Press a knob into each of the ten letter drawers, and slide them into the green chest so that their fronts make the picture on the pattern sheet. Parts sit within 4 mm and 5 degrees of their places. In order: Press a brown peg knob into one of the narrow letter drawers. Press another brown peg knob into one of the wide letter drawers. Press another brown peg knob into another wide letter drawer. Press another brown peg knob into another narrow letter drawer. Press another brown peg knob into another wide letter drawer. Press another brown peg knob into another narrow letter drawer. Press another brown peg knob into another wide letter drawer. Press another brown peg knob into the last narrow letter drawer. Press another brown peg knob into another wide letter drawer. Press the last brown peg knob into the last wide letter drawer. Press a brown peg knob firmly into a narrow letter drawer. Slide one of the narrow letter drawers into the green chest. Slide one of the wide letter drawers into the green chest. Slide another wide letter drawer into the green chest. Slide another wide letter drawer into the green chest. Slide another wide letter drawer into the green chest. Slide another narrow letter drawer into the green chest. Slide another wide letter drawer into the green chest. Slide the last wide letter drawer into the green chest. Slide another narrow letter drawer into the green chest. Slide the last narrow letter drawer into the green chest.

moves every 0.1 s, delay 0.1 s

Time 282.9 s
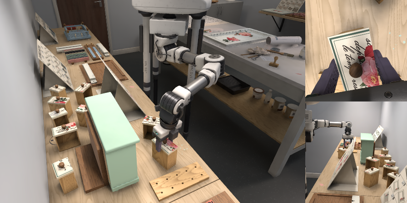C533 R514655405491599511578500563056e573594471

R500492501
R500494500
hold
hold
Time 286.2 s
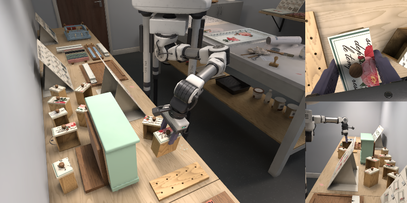C533 R515644406474596508453481586056e579585477

R501498500504482501500
R500498500505482502500
R501499500505482503500
R501500500505483504500
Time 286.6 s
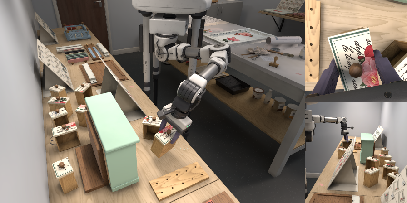C533 R516643405470595507431474567056e581584478

R500501500504484506500
R499501499504484508500
R498502499504484510500
R498502498504485511500
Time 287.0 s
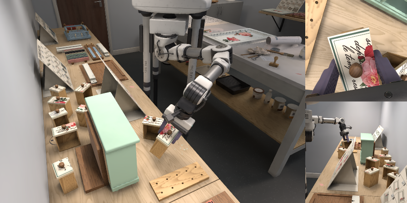C533 R516643405460592504420463548056e584586480

R498503498503486512500
R498503497503487512500
R498502498503487513500
R498502498503487513500
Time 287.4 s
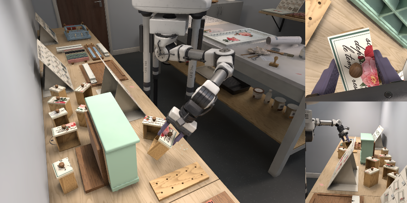C533 R515645404445584499420448529056e589592484

R498502499503486512500
R498502498504486512500e511512512
R498502498503487513500
R498502498503487513500
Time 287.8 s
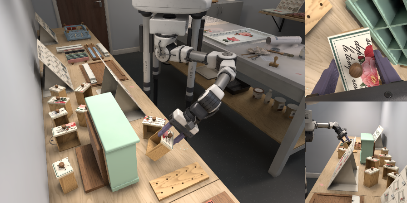C533 R514646403432573491427433511056e594598489

R497503497502487513500
R495505497501488514500
R494507496500489515500
R494508496499490516500
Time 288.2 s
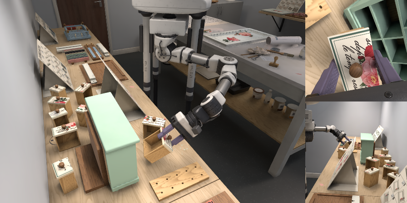C533 R513647402423561481438421498056e598606494

R494508496498491515500
R494508497497492514500
R494508497497493513500
R494509497497493512500
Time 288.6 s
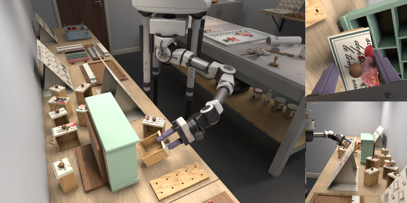C533 R510651401415541468459409493056e600621500

R494508497497494510500
R496507498498495509500
R497505499499496508500
R497504498499496507500
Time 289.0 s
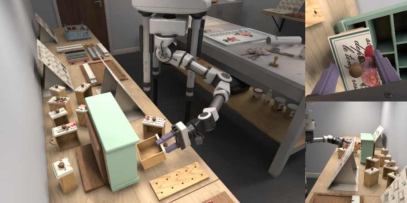C533 R508653400413529460472404493056e599633504

R497503498499497505500
R498502499499498504500
R498502500499499503500
R499501500499499502500
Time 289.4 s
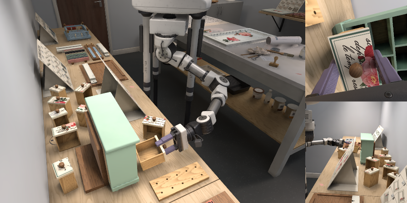C533 R507655399413520456480402494056e597640506

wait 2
R500500500
hold
R499500499
R495500497
R492500495
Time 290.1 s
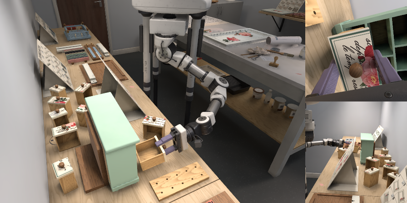C533 R506655399413519455481402494056e596642507

R491500495
R493500496
R494501497
R495501498
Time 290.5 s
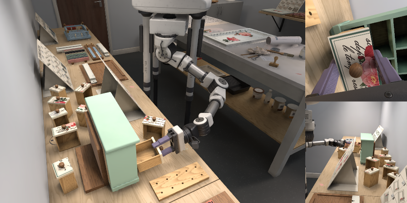C533 R503655397413519456481402494056e595641504

R496500498
R498498497
hold
R499499498500500501500
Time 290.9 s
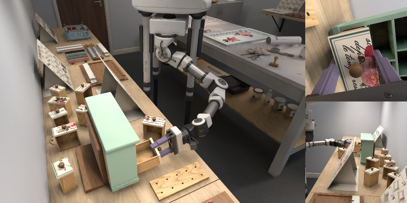C533 R502655396413519455481402494056e594641502

R498500499499499503500
R497501500498498504500
R497502501498497505500
R497502501498496506500
